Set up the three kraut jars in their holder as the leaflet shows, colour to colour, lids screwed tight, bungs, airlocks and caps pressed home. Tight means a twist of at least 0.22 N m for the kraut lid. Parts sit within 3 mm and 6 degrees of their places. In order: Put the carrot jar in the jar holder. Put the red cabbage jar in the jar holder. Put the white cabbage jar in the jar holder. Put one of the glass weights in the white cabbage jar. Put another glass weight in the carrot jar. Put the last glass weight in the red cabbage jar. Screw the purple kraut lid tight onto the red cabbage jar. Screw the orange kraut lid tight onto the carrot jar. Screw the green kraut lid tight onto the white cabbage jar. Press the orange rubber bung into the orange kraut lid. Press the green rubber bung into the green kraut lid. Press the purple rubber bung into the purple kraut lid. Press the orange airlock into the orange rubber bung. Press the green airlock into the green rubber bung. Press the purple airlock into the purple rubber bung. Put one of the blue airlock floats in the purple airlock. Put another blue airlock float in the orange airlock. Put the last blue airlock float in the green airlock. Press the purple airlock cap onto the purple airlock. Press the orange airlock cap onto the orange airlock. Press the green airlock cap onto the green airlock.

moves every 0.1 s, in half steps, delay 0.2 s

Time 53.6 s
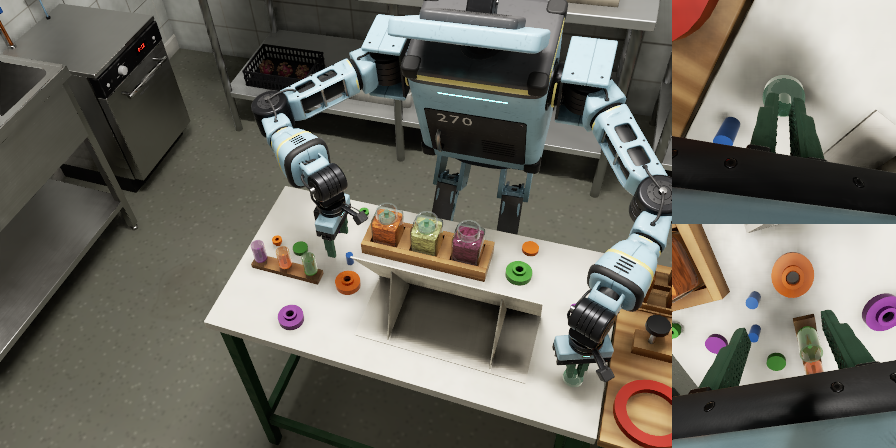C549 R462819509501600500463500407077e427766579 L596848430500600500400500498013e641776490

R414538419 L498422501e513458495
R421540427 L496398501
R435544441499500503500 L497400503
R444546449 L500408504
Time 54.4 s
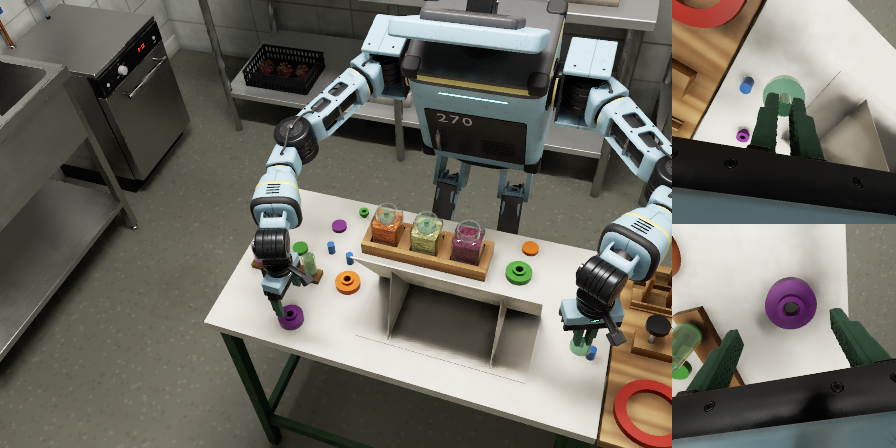C549 R431836481501600500463501407086e442771558 L595812432500600499400500498013e646761490

L468424557
R502502499 L455462579
L445486596
L436492608e500494500
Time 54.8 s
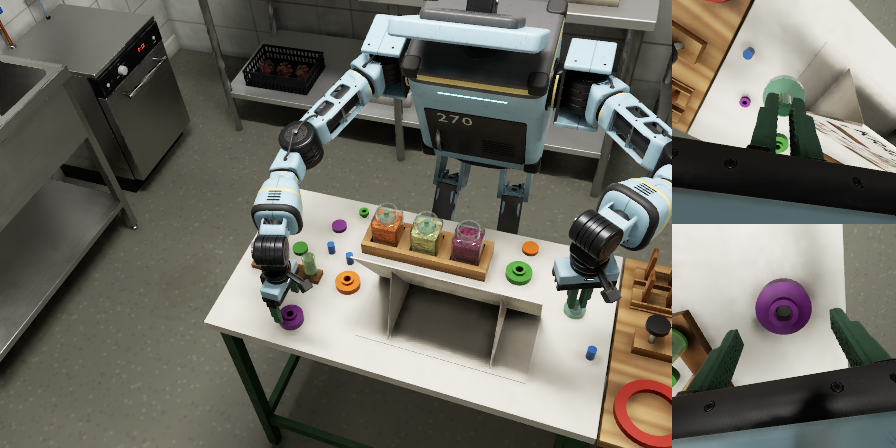C549 R430839481500600500463500407086e445773555 L589792442500600499400500498013e647752490

L435492615e493490498
L435492615e481490494
L435492617503500501500e471490492
R500502500 L435496617
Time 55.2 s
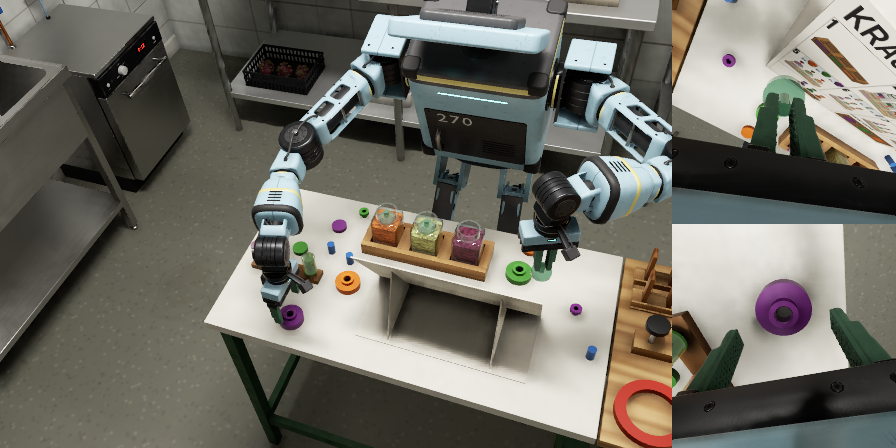C549 R430839480500600500463500407086e445773555 L576790466500600499400500498013e648750491

L435494617
L435492617
L435502617
L437518614e419490490
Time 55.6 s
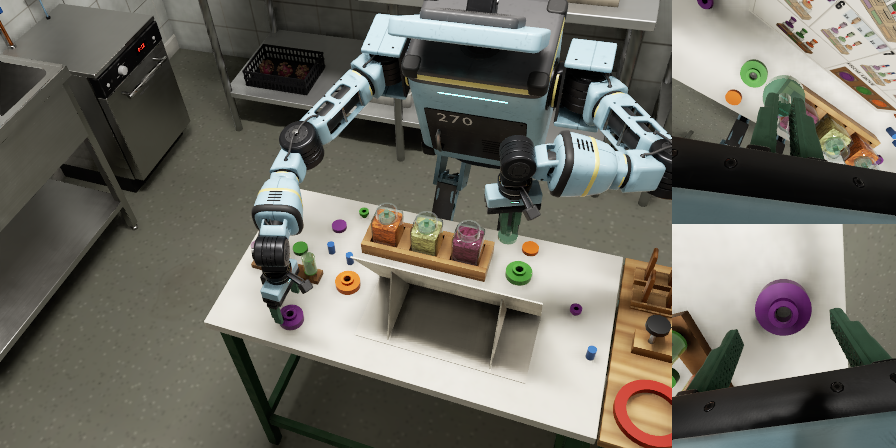C549 R430839480500600500463500407086e446773555 L562788491500600499400500498013e639748488

L446548600
L457578578
L472586549
L486574520
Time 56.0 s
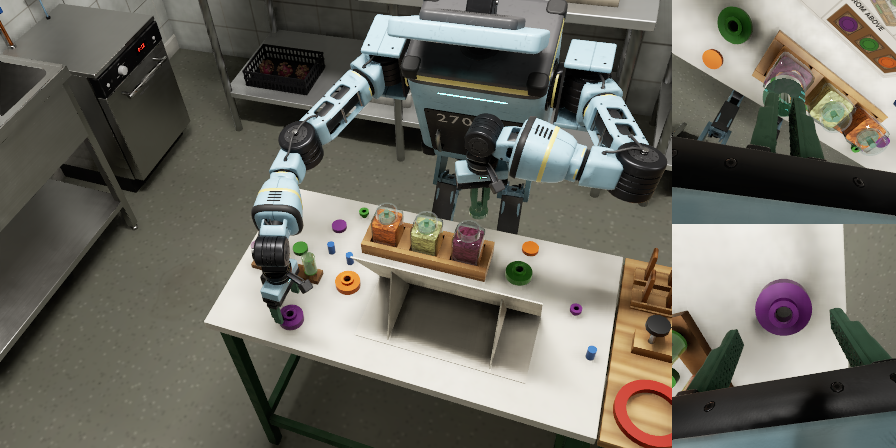C549 R430839481500600500463500407086e445773555 L549795515500600500400500498013e622747486

L496546506
L499518503
hold
hold
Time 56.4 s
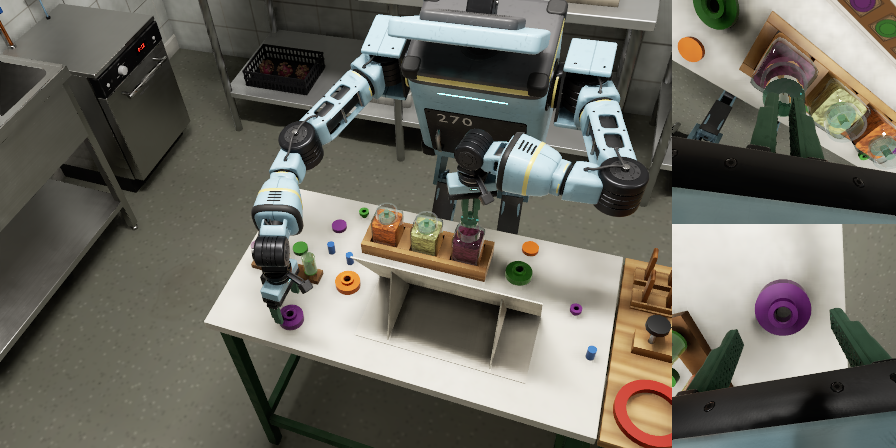C549 R430839480500600500463500407086e445773555 L547809519500600500400500498013e616756486

L500524500
L500548500
L500554500
L500548500
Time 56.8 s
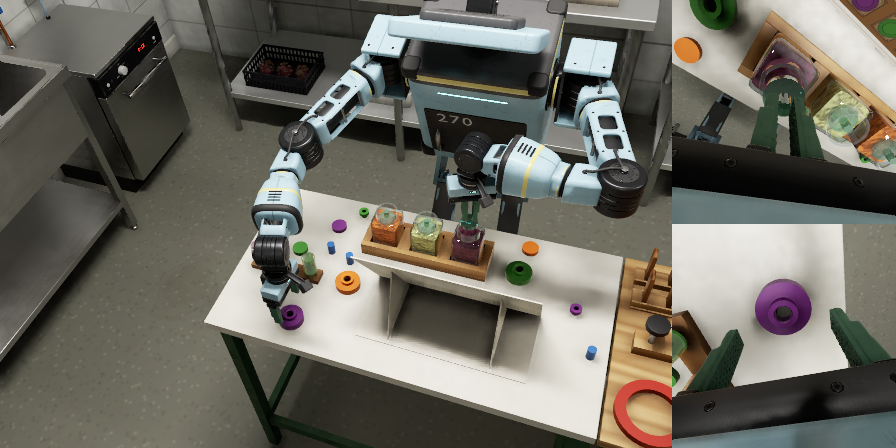C549 R430839481500600500463500407086e445773555 L547812519500600500400500498013e616757486

L500540500e501516502
L502530499
L502514499
hold
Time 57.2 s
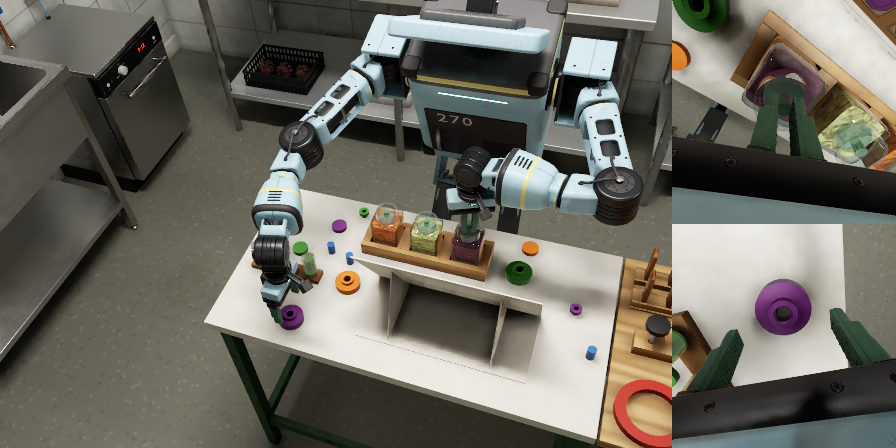C549 R430839480500600500463500407086e445773555 L547822519500600500400500498013e616763486

hold
L500500500500500500514
L500500500500500500505
hold
hold
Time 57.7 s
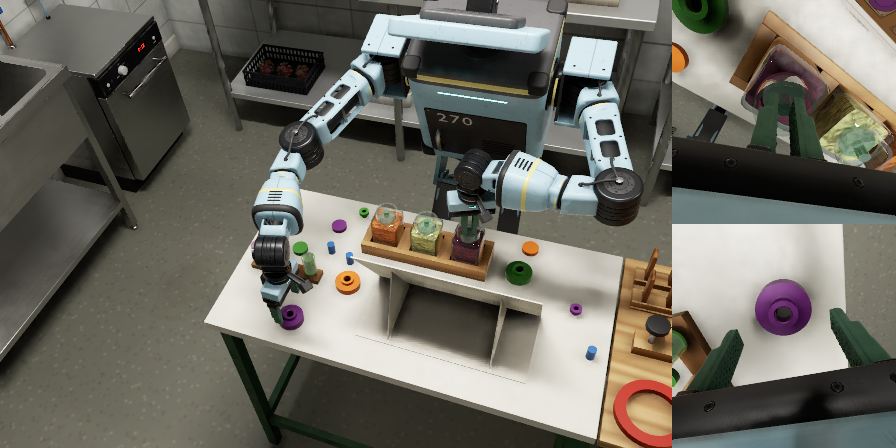C549 R430839480500600500463500407086e446773555 L547823519500600500400500498017e616764486

R500504500500496500500 L500498500
R500522500500478500500 L500480500
R500540500500460500500 L504460499500500500515
R500548500500470500500 L529450487
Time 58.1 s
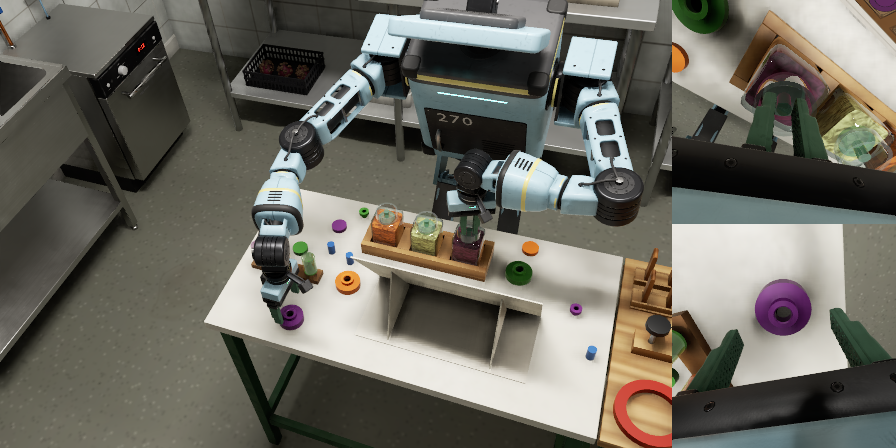C549 R430840480500600500464500407086e446773555 L547823519500600500400500498018e616764486

R500548500500488500500 L564450476500500500535
R502540499 L594452466
R502530499500500500473 L613454459499500498536
R500516500 L620456456e640474536
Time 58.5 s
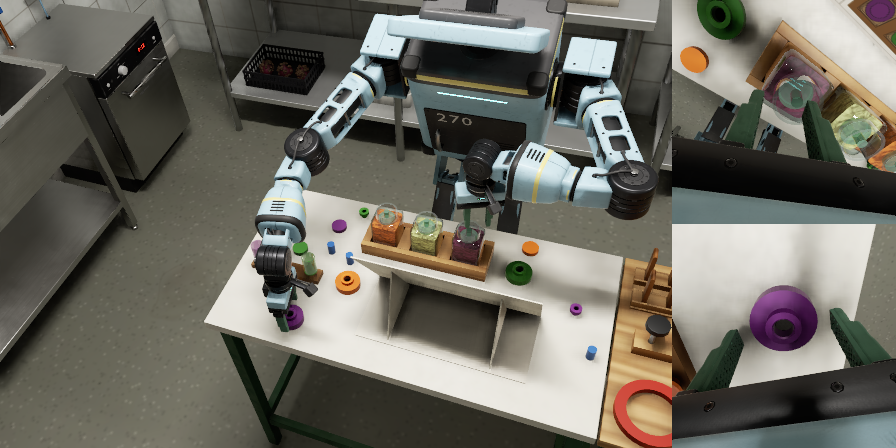C549 R430849481500600500484500401086e449778553 L554813516499600500400499498047e625758486

L624458455502500499515e643480555
L624458455e638486569
L618460457
L597472463
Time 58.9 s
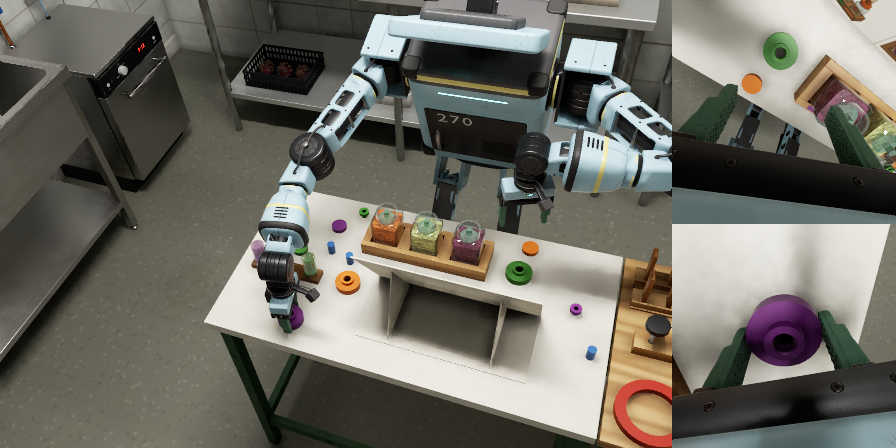C549 R430854480500600500484500401065e451780552 L580803507499600500400499498087e656753494

R498498501 L572484470
R498492501 L539494483
R500476500500498500500
R504440500500482500500e472466515 L499500498499500498500
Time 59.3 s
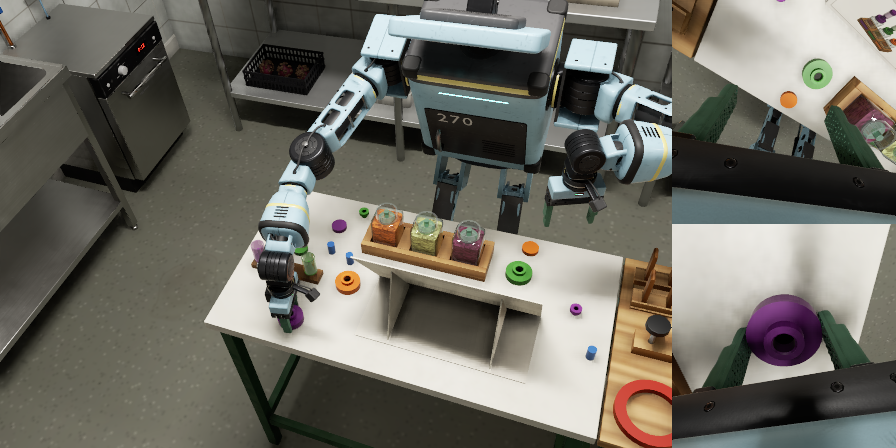C549 R430853481500600500484500401065e451780552 L601797499499600500400499498087e677753508

R510404503500466500500e461448521
R520384507500454500500e458442525
R532378511502446499500
R547380516502440499500
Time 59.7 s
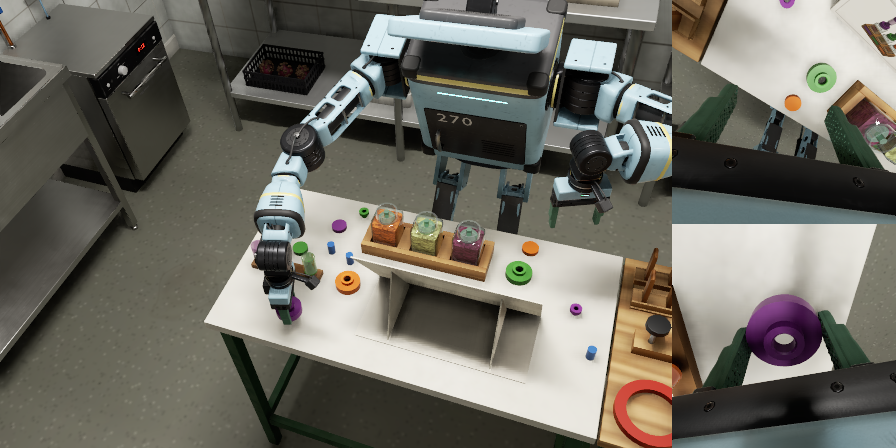C549 R431841481500600500497500400065e445773556 L602797498500600500400500498087e678753509

R562386521501436497500
R579400528502434499500
R593410531500432500500e488458513
R603426535502430499500e495464508
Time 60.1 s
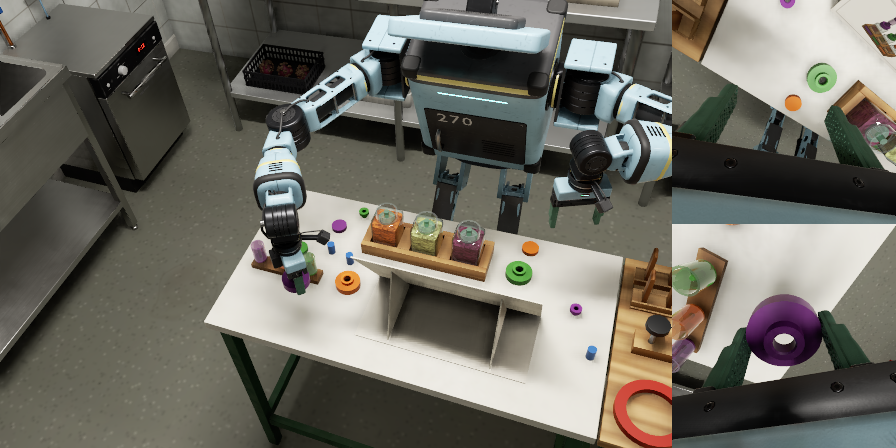C549 R441815484500600500541500409065e438762561 L602797498500600500400500498087e678753509

R613438538501426497500e503474497
R621454537501426497500e510482488
R624466538502426499500e517486478
R628474537502424499500e525490471
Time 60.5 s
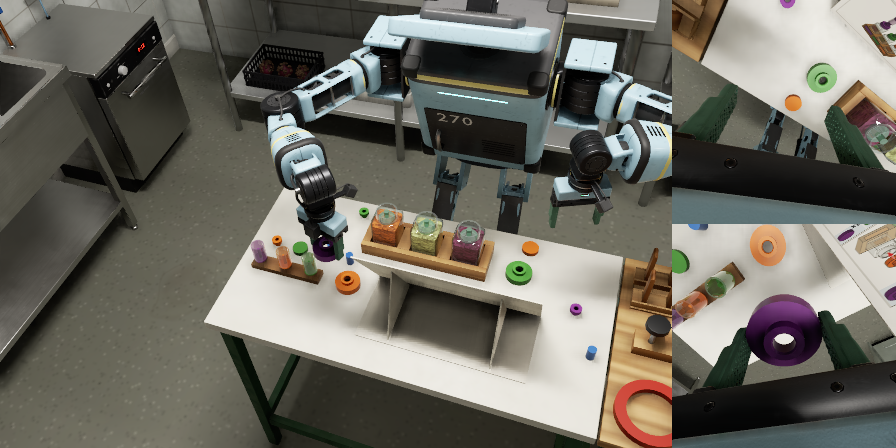C549 R463797492500600500582500443065e436754563 L602797498500600500400500498087e678753509

R628478537502426499500e533492464
R626484540501426497500e537490462
R625490542501428497500
R625494542500430500500
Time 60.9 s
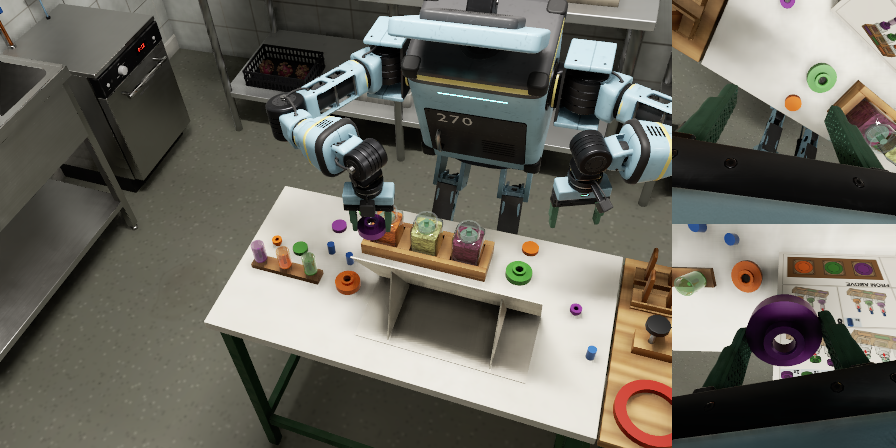C549 R491791500499600500600501496065e442752557 L602797498500600500400500498087e678753509

R627502541500432500500
R625508542502436499500
R621520542501440497500
R611542539499444498500e572516460
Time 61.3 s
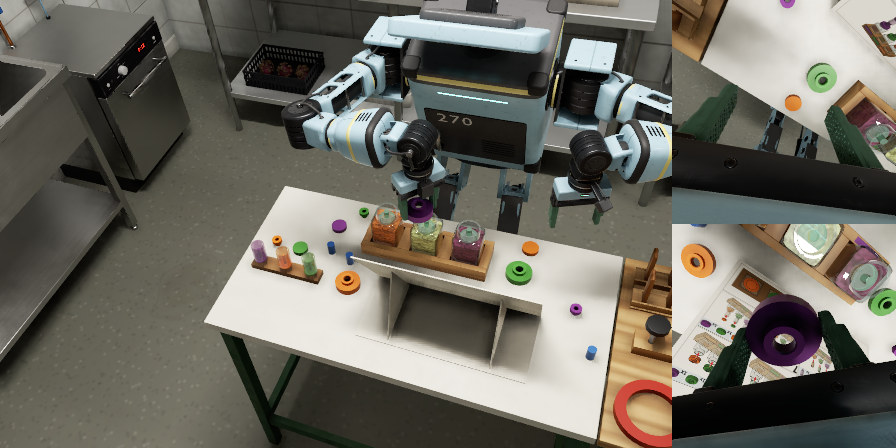C549 R518790509499600500588501548065e453751547 L602797498500600500400500498087e678753509

R592560533500450500500
R560564522500460500500
R528560511499472498500
R508536503
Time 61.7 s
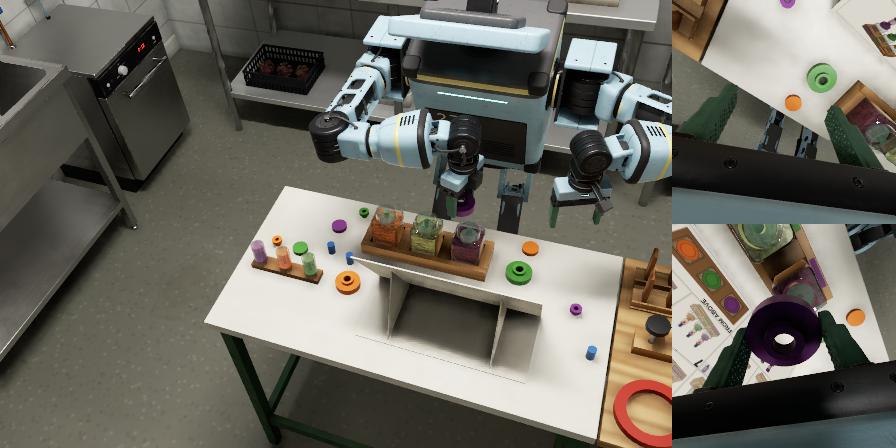C549 R543798518499600500559500581065e469754538 L603797498500600500400500498087e678753509

hold
R500500500500500500500
hold
R500504500
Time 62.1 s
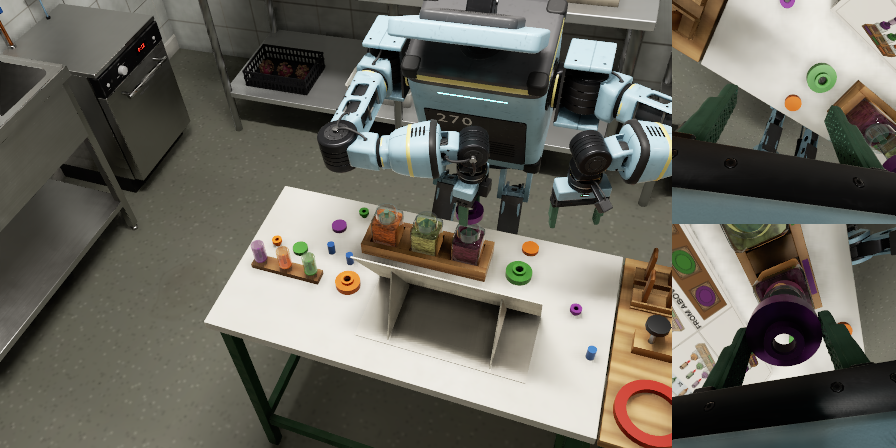C549 R546807519500600500549500587065e472759537 L602797498500600500400500498087e678753509

R501524497
R503548497
R502558499
R502554499
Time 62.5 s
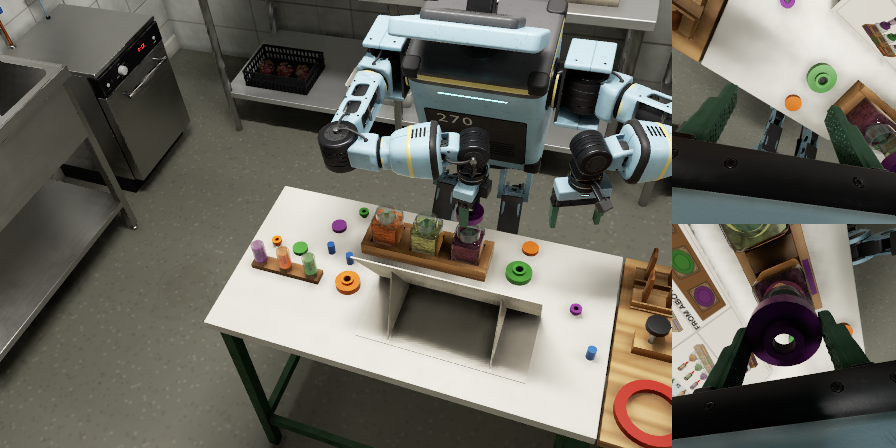C549 R547809519500600500548500588065e472761537 L602797498500600500400500498087e678753509

R501542502
R501530502
R502516499
hold
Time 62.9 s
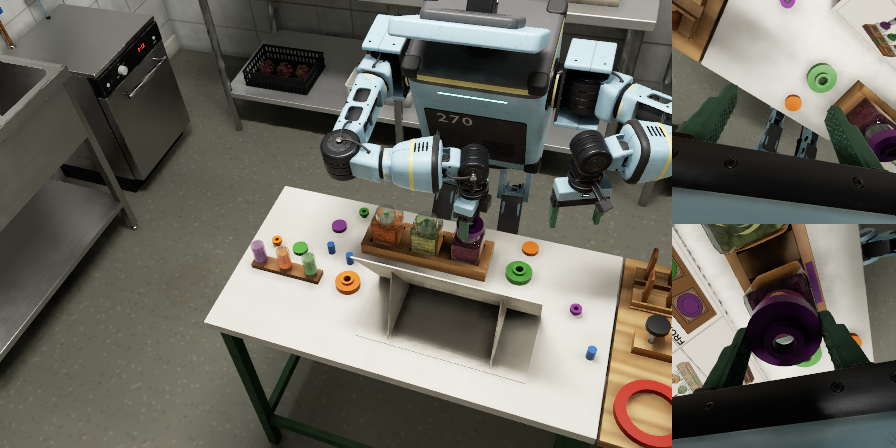C549 R547820519499600500548500588066e472767537 L602797498500600500400500498087e678753509

hold
R500504500500548500500e500500500
R500504500500596500500
R500504500502612499500
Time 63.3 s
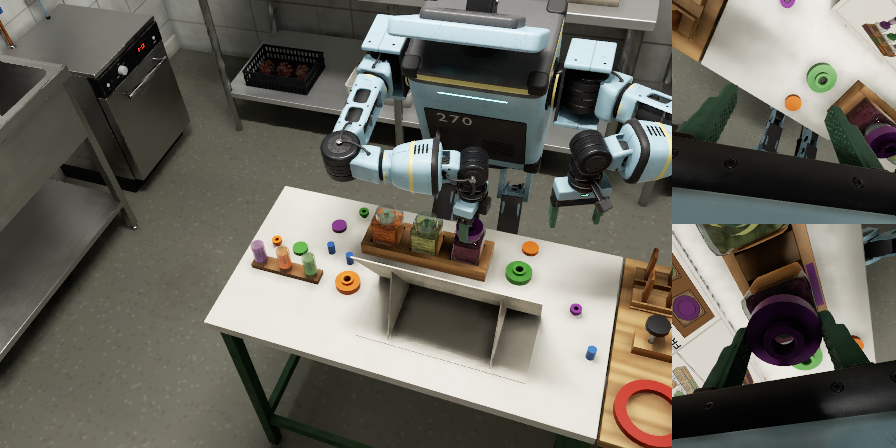C549 R547822519500600500548500588065e472768538 L602797498500600500400500498087e678753509

R502504499502616499500
R502504499500616500500
R502504499500616500500
R502504499500616500500e503512501
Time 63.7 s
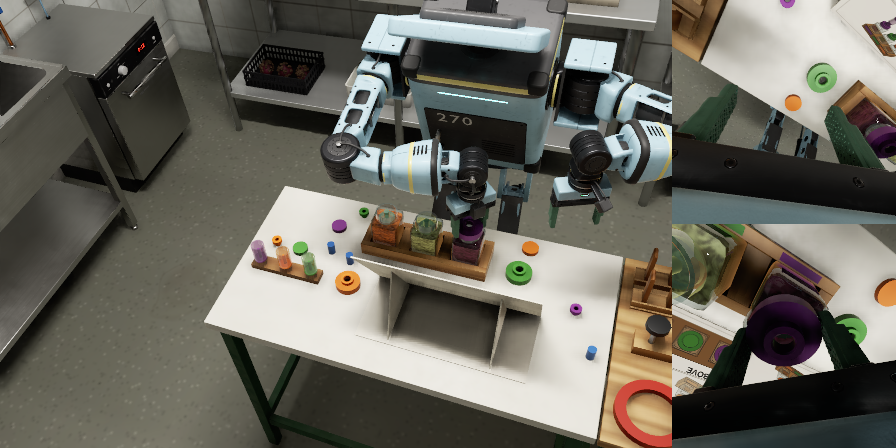C549 R547822519500600500596500527065e472771538 L602797498500600500400500498087e678753509

R502504499500616500500
R502504499500614500500
R501504497500616500500
R501504497499616498500
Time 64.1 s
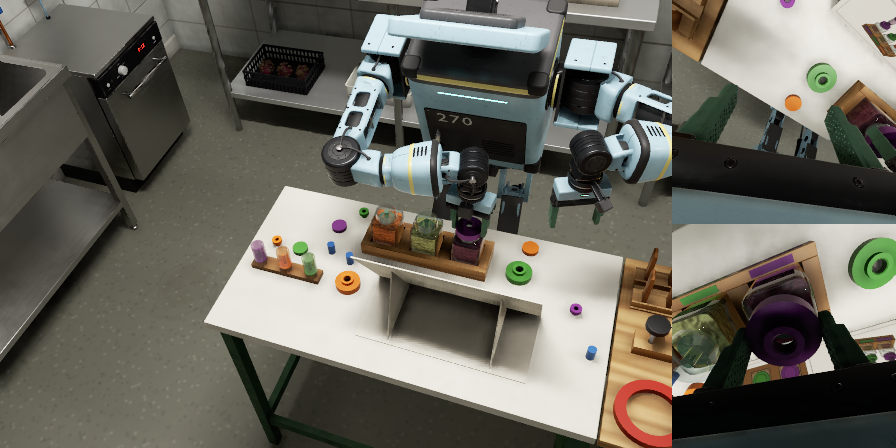C549 R547822519500600500583500444065e472774538 L602797498500600500400500498087e678753509

R501504497500614500500
R501504497500616500500e503518503
R502504499499616498500
R501504497500616500500
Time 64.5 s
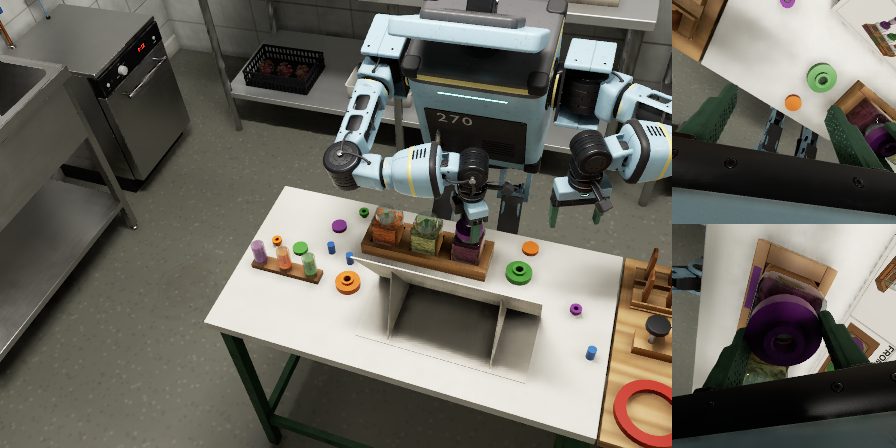C549 R547822519500600500510500401065e473778539 L602797498500600500400500498087e678753509

R501504497500616500500
R499504498500616500500
R499504498500614500500
R502504499500616500500e507524506
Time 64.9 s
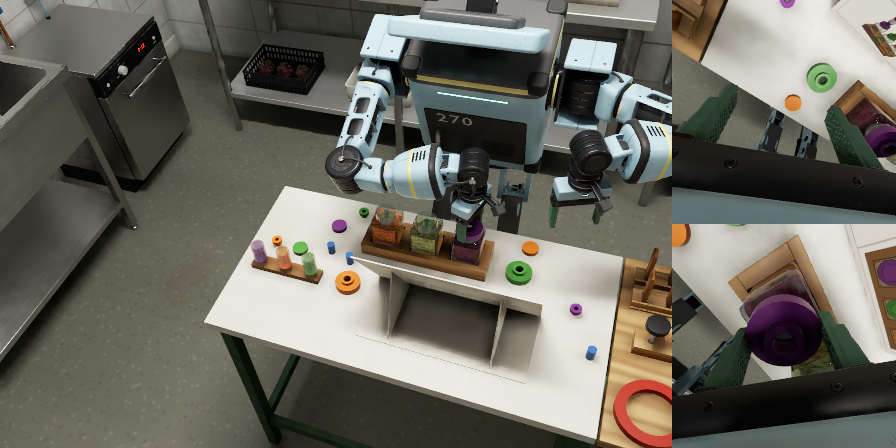C549 R547823519500600500430500429065e475783540 L602797498500600500400500498087e678753509

R501504497500616500500
R502504499500616500500
R500504500500616500500
R500504500500614500500
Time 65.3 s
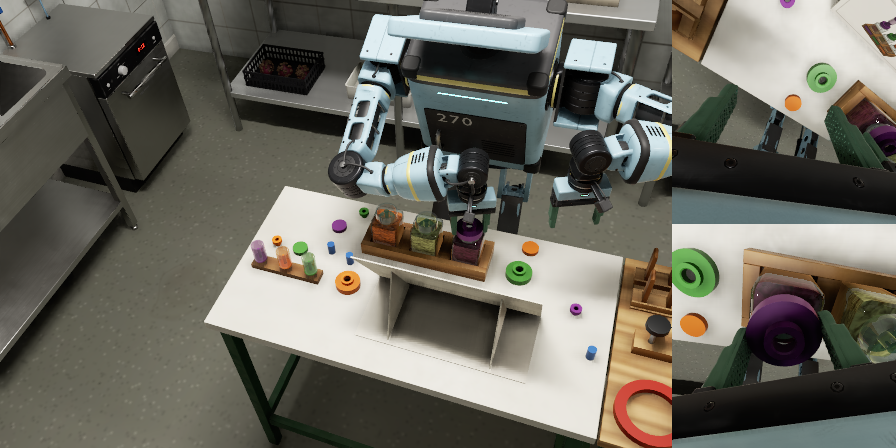C549 R547823519500600500400500508065e476788541 L602797498500600500400500498087e678753509

R500504500500616500500
R502504499500616500500e515530511
R502504499500608500515e509516507
R502504499500566500500
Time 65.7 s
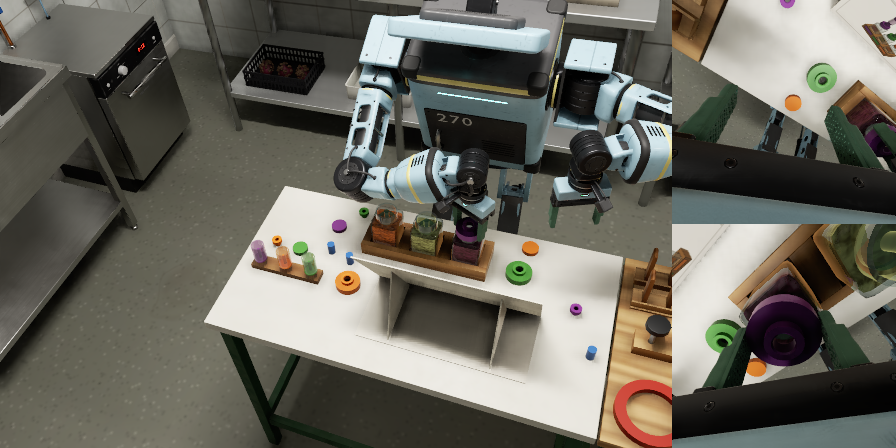C549 R547823519500600500442500581065e479796544 L602797498500600500400500498087e678753509

R502502499500524500500
hold
R500498500500492500500e492488495
R500500500500452500500e468438478
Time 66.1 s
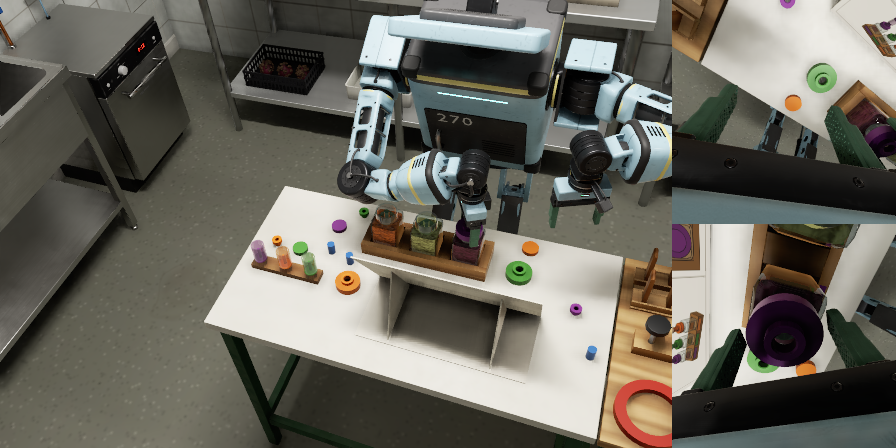C549 R547823519500600500490500599080e481798545 L603797498500600500400500498087e678753509

R500500500500412500500e452386465
R497498499500394500500e464396473
R498500501502390499500
R500500500502390499500
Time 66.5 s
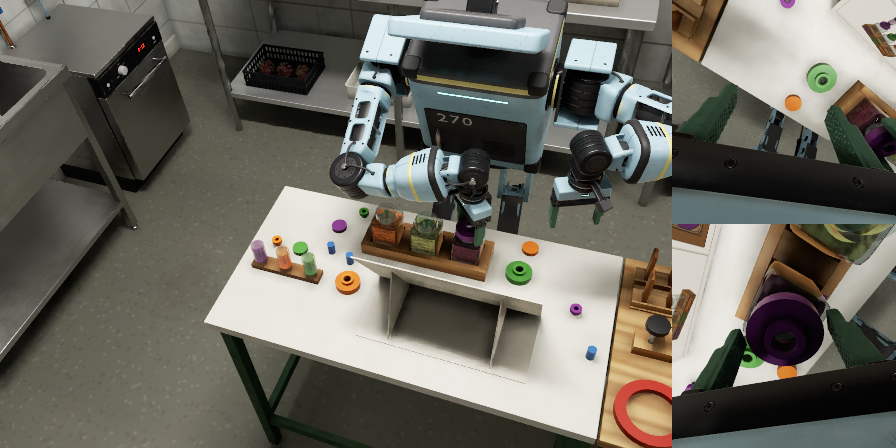C549 R547823519499600500457500590080e475785540 L602797498500600500400500498087e678753509

R500500500500390500500e494478496
R500498500500390500500
R500500500502390499500
R499500498500390500500
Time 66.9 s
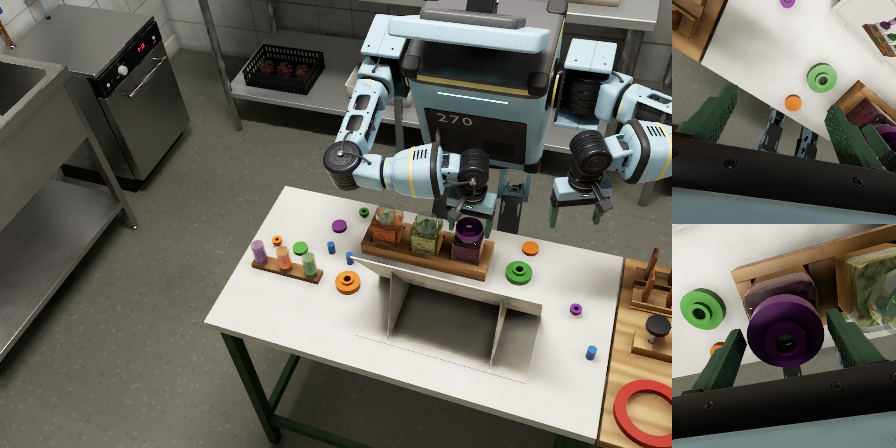C549 R547823519499600499404500528080e473776539 L602797498500600500400500498087e678753509

R500500500500390500500
R501500502500392500500e497480497
R500500500500392500500
R500500500500390500500
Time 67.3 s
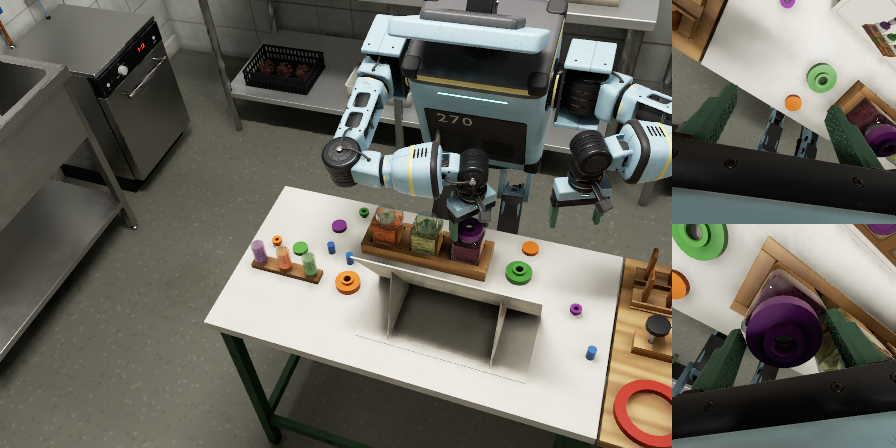C549 R547823519500600500416500446080e472773538 L602797498500600500400500498087e678753509

R500500500500398500480
R500498500500438500500
R500500500500480500500
hold
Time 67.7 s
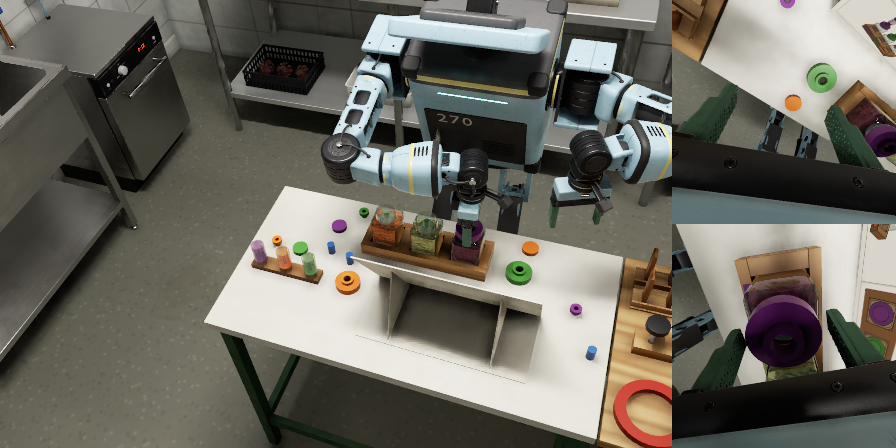C549 R547823519500600500481500402078e472770538 L602797498500600500400500498087e678753509

R502500499500506500500
R502500499500544500494
R500500500500584500500e501506502
R499500498500600500500
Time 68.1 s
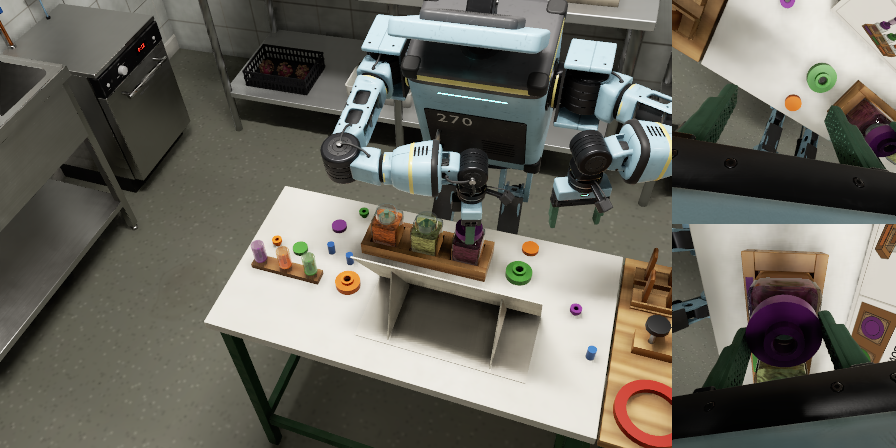C549 R547823519500600500489500401065e472770538 L602797498500600500400500498087e678753509

R500500500500604500500
R500502500500604500500
R500502500500604500500e503510501
R500502500500604500500
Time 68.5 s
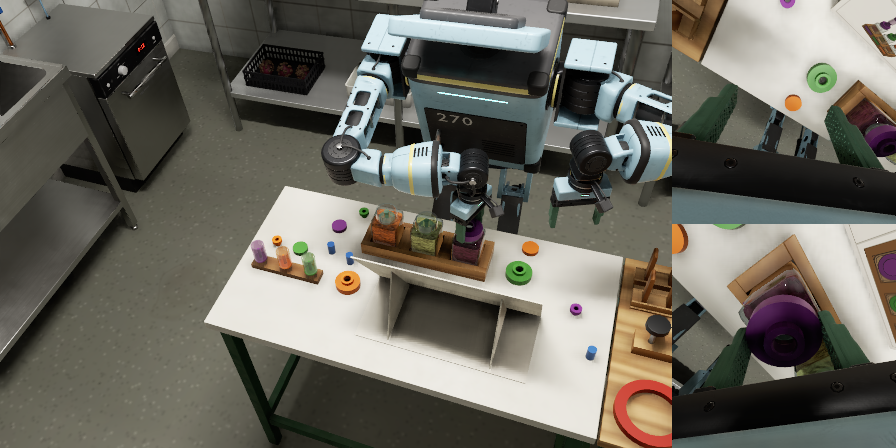C549 R547823519500600500427500432065e472772538 L602797498500600500400500498087e678753509

R502502499500604500500
R502502499500602500500
R502502499500602500500e501516502
R502502499499604498500
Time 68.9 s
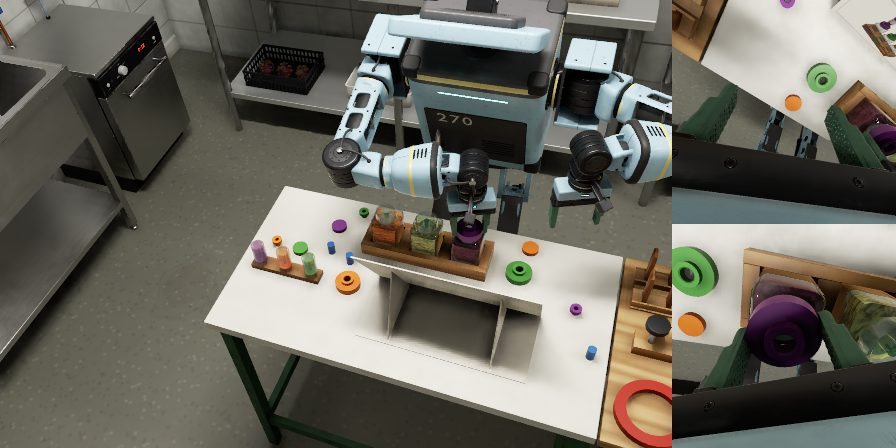C549 R547823519499600500400499505065e473775539 L602797498500600500400500498087e678753509

R502502499499600498500
R502502499500576500500
R504502499500550500500
R504502499499532498500
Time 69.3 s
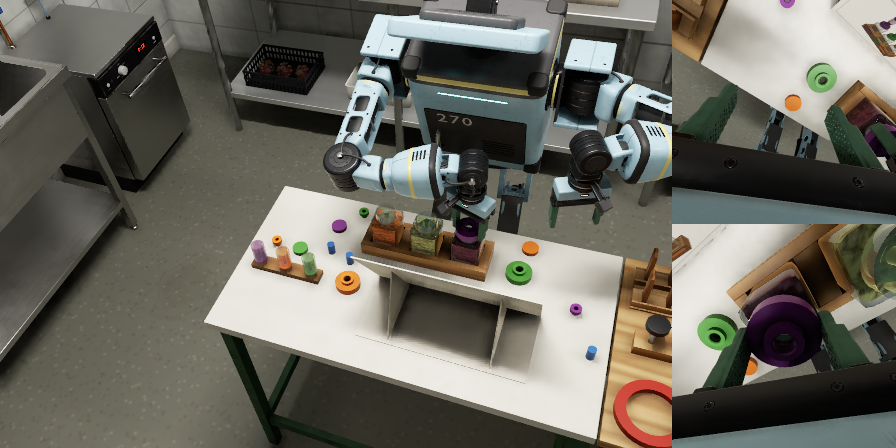C549 R547824519499600500432500573065e473780539 L602797498500600500400500498087e678753509

R501500497500522500504
R501500497500514500500
hold
hold
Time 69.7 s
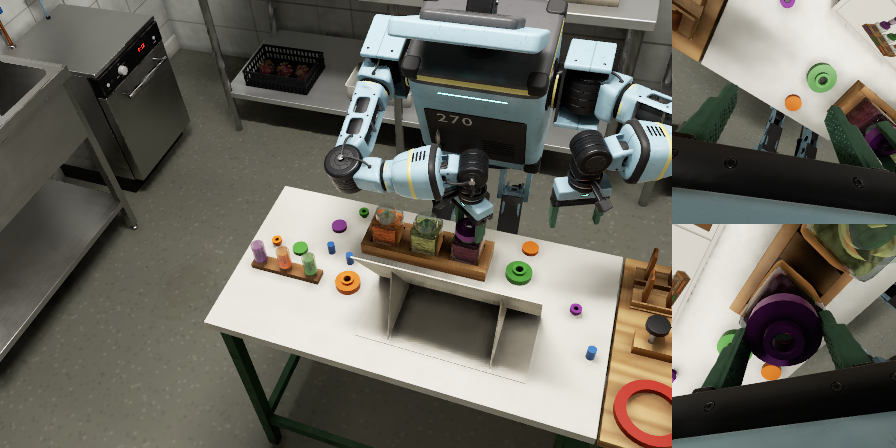C549 R547824519499600500450500587067e474781540 L602797498500600500400500498087e678753509

hold
hold
R501500497500504500514
hold
hold
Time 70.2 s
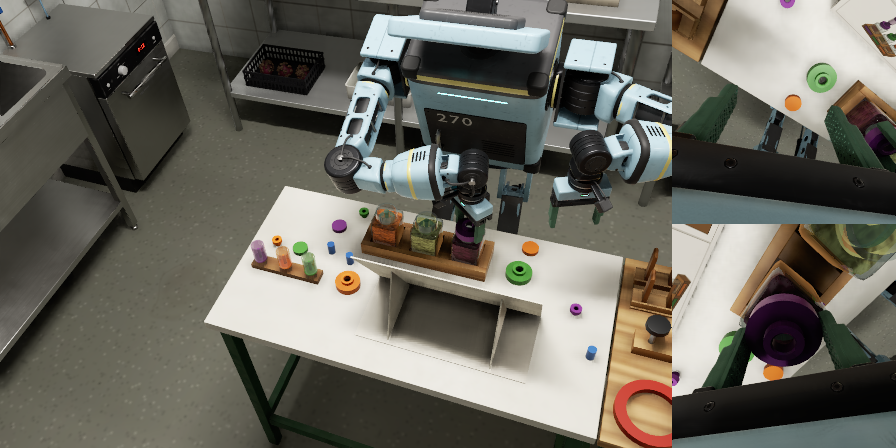C549 R547824519499600500451500587066e474781540 L602797498500600500400500498087e678753509

hold
R500482500e495472493
R500450500e493440488
R500428500e495426487
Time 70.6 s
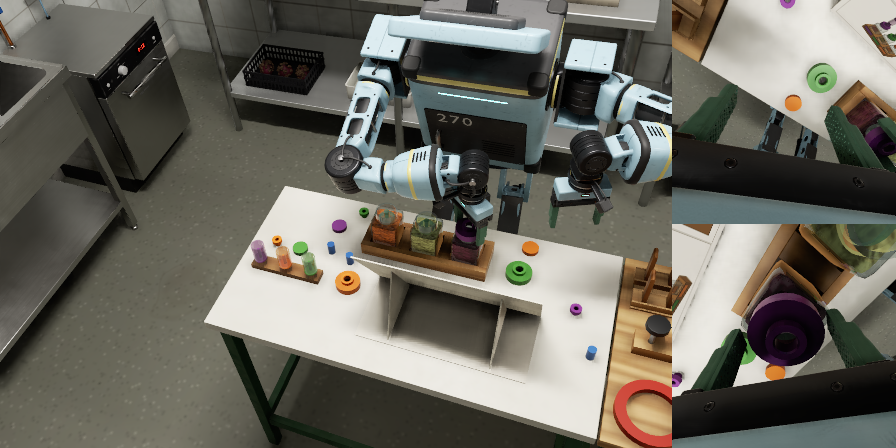C549 R547823519499600500453499588080e474781540 L602797498500600500400500498087e678753509

R500428500e496424489
R500450500e497448493
R500478500
hold
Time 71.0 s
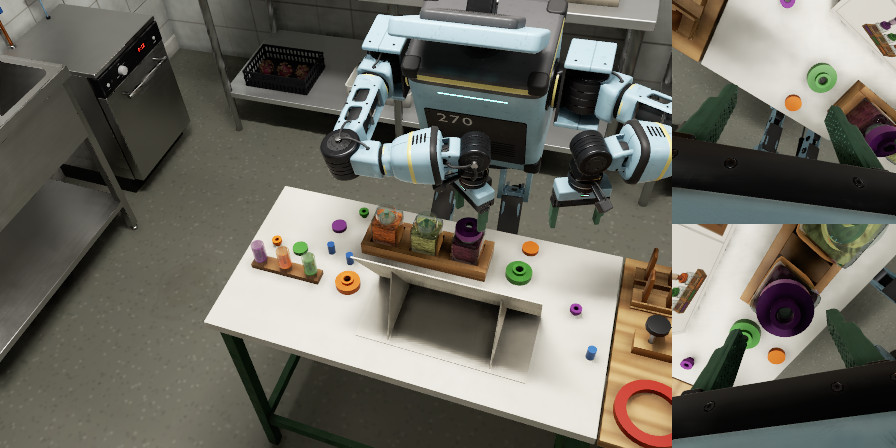C549 R547809519499600500453500588080e473766537 L602797498500600500400500498087e678753509

hold
hold
B498498500
B491491500
B483483500
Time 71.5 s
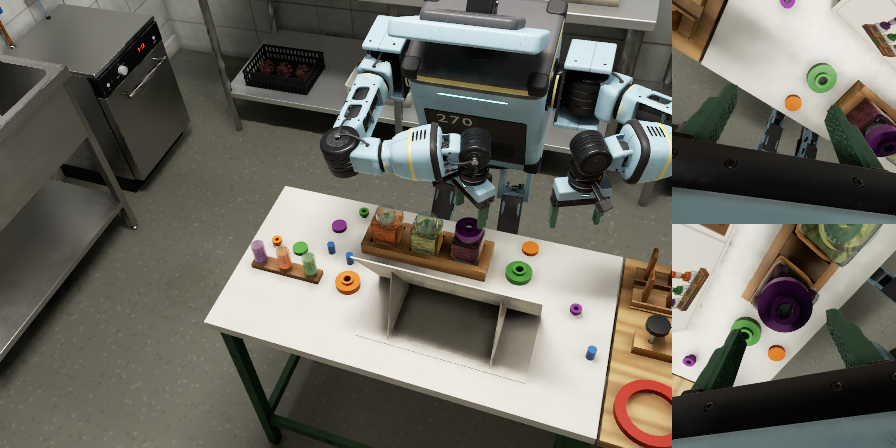C549 R547808519499600500453499588080e473764536 L602797498500600500400500498087e678753509

B477476500
B474474500
B475475499
B481480499
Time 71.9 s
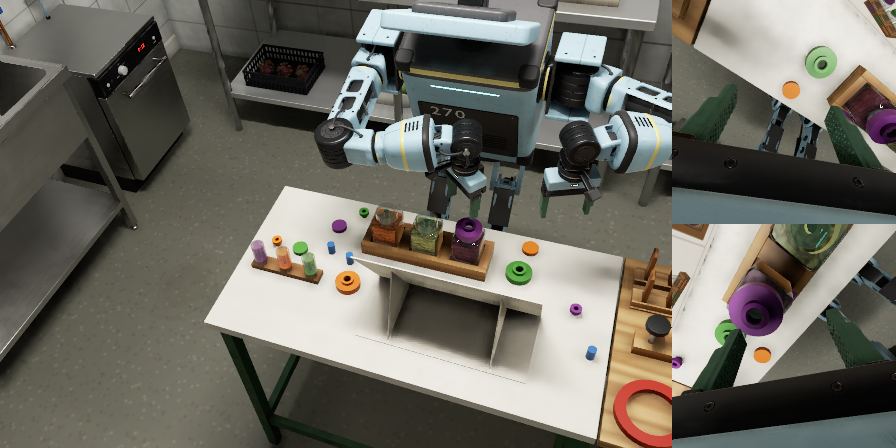C549 R542808529499600500453499588080e469764545 L598797508500600500400500498087e674753517

B489489500
hold
hold
hold
